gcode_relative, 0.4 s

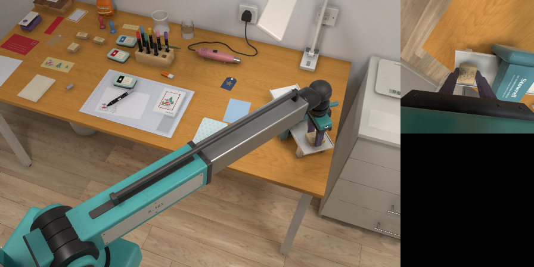R 808 -511 841, 9 -13 -99, 81 59 0, 50. Camera -168 -435 2036, 56 22 -80, 35 -94 -2

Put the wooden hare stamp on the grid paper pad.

G91 G1 X-37.1 Y24.3 Z33.1 A0.0 B-0.1 C4.2 S40.0
